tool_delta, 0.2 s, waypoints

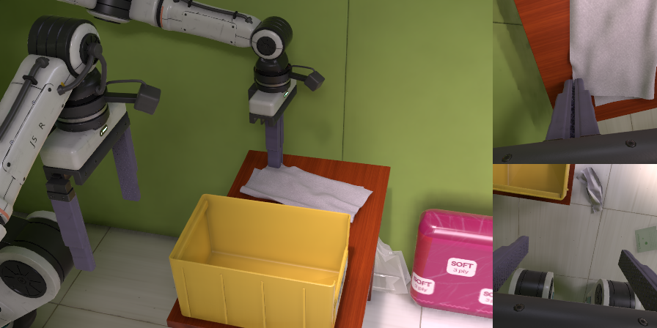R -213 554 634, 0 100 0, -28 0 -96, 128. L 15 743 1022, -1 100 -2, -38 -2 -92, 2. Camera 1107, -3 59 81, 100 6 0

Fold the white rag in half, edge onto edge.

R500500500 L499500499500500500498
